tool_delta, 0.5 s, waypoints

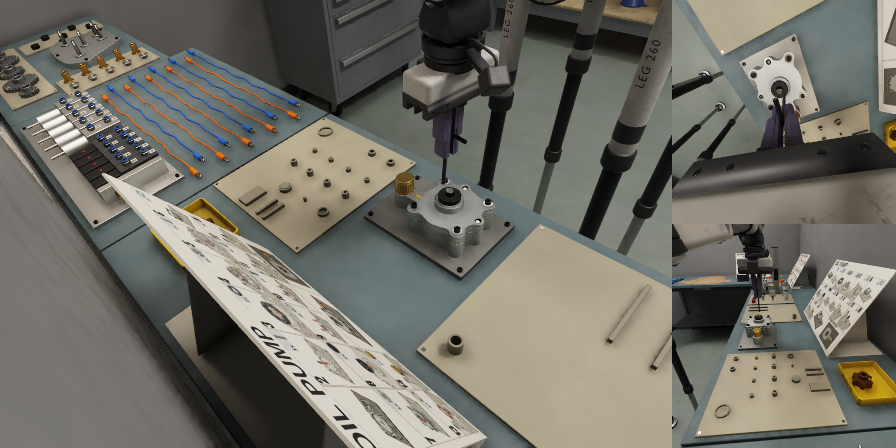R 105 365 491, 0 100 0, -84 0 -54, 4. Base. Camera 527, -9 71 70, 99 13 0

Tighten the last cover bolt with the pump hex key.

R490515502500500461496
